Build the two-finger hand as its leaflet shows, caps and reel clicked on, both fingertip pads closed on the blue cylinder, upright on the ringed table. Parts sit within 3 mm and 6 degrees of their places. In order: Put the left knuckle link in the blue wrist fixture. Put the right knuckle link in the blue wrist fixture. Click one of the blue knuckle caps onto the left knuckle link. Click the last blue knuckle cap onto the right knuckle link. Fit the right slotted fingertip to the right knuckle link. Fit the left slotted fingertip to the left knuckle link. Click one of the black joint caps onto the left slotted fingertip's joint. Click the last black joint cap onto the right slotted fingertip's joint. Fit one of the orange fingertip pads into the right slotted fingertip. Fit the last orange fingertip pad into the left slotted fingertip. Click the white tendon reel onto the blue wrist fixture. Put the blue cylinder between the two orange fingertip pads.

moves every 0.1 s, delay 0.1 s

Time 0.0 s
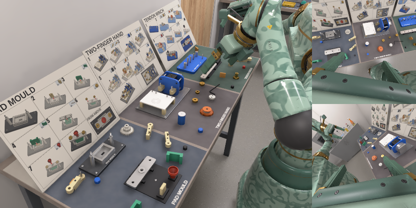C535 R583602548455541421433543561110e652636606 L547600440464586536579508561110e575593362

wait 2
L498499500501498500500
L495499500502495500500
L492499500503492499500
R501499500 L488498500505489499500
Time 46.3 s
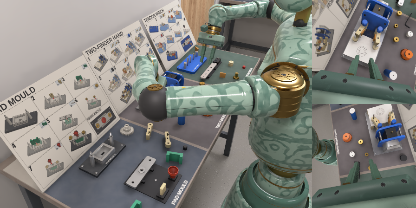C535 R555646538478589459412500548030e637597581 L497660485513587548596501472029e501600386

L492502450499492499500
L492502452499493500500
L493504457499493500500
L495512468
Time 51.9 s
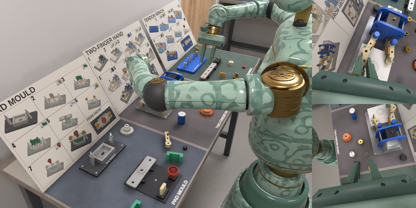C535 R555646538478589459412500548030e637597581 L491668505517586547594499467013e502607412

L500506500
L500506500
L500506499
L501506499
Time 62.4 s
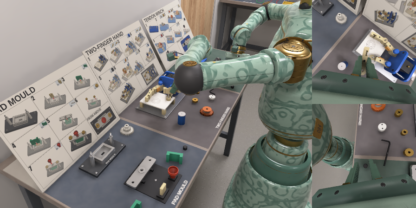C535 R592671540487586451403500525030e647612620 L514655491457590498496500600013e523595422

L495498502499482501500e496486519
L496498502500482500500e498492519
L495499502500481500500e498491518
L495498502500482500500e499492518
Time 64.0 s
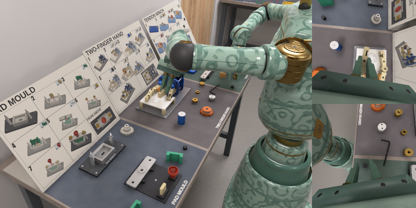C535 R592671540487586451403500525030e647612620 L508661494473590465421501561013e522593445

L500506500
hold
L501500499
hold
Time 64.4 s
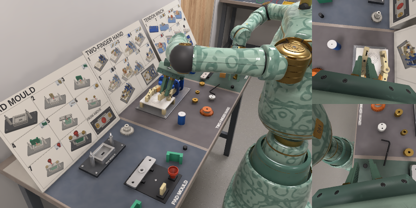C535 R592671540487586451403500525030e647612620 L508663494473590465421500561013e521594445

hold
hold
L502500500500499499500
L504502501
L504504501501499499500
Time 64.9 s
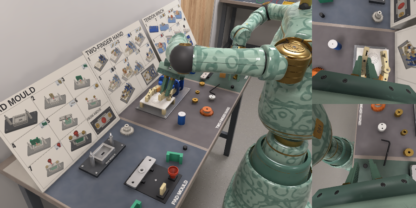C535 R592671540487586451403500525030e647612620 L508663494474590465420501560013e522595445

L502505500
L501506500
L500506500
L500506500
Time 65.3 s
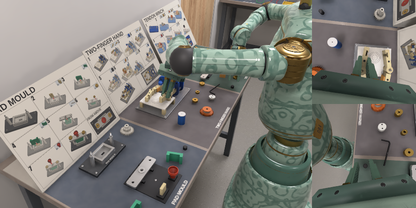C535 R592671540487586451403500525030e647612620 L509666495475590465420501560013e522597445

L501506500
L501505500
L501505500
L501506500
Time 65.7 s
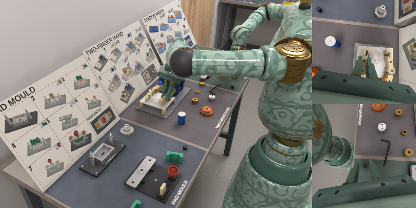C535 R592671540487586451403500525030e647612620 L509669495475590465420501560013e522598445

L501506500
L501505500
L501504500
hold
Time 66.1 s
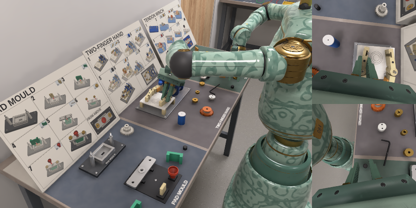C535 R592671540487586451403500525030e647612620 L509671495474590465420501560013e522599446

hold
R500508501 L501502500
R501515501 L501501500501501499514
R501517501501500500500 L501501500501501499510
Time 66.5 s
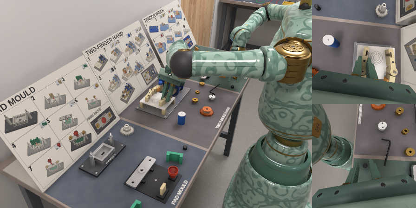C535 R592675540488587451403500525030e647614619 L509671495475590465420501560027e522600446

R501514501
R501509500 L500499499500500500500
R501505500 L501497499
L501485499
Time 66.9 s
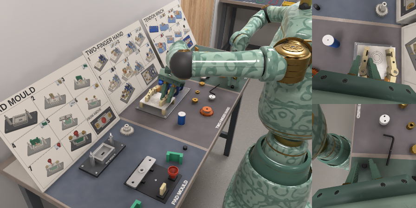C535 R592679540488587452403500525030e647616619 L509670495475590465420501560023e522599446

R501501500500500501470 L500473498500501500507
L501476493500506500500
L503486487500512500500
L503494482499516501500
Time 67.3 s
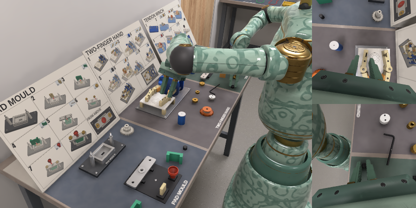C535 R592679540487587452403499525015e647616619 L510661491470590469429501570030e521593440

L503499480499518501500
L504500481500518500500
L505500481500518500500
L503500485500514501500
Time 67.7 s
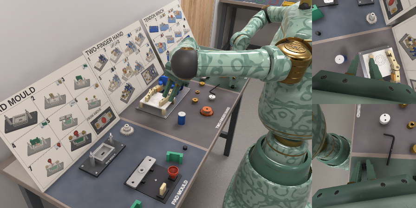C535 R592679540487587452403499525015e647616619 L511661483463590477448500585030e522591428

L502500489499510500500
L502500494499505500500
hold
L500499500500500500500
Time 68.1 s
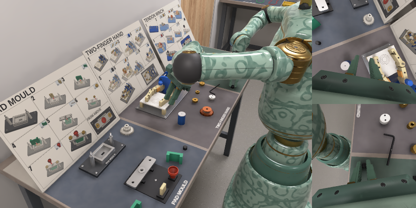C535 R592679540487587452403499525015e647616619 L512662480460590480456500590030e523591424

L500499500
R499497500 L500500499500501500500
R496487498 L497501496500505500500
R489477494500501500500 L493501493500509500500
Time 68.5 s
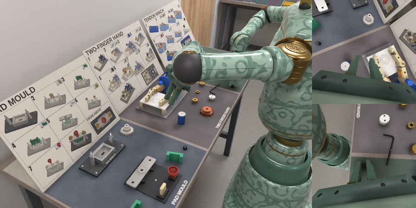C535 R591675540487587452403499525015e646615619 L511662479459590482461500592030e523591422

R475478487500507499500 L490501489500513501500
R460483480500512499500 L488502487500517501500
R453487476500514500500 L488503487500518501500
R451486475500514501500 L489503485500518501500
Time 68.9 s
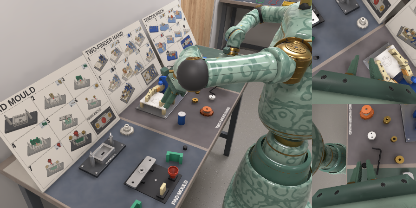C535 R574668531480587455409500541015e631616615 L506663474455589493485500599030e526591412

R451486476500514501500 L491502484500518501500
R450486476500514501500 L493501483500518501500
R450486476500514501500 L496501482500518501500
R450485476500514501500 L498502481500518500500
